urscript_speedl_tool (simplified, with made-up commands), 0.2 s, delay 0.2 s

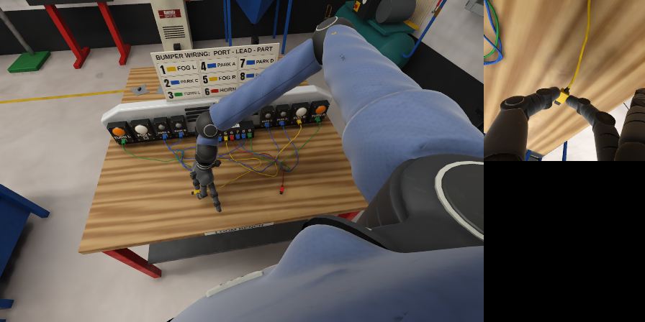R -187 827 465, -24 97 -7, 60 9 -79, 66, tips 0 -19 175, 15 125 157, -15 13 177. Base. Head -30 53. Camera 1752, 0 80 60, 100 0 0

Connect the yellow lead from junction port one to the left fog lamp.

speedl(in_tool([-0.078, -0.086, 0.007, 0.18, 0.08, 0.68]), a=5)
rq_move(171)
set_thumb([0.000, 0.000, 0.000])
set_index([0.000, 0.000, 0.000])
set_middle([0.000, 0.000, 0.000])
set_base([0.000, 0.000, 0.00])
set_head([0.00, 0.00])
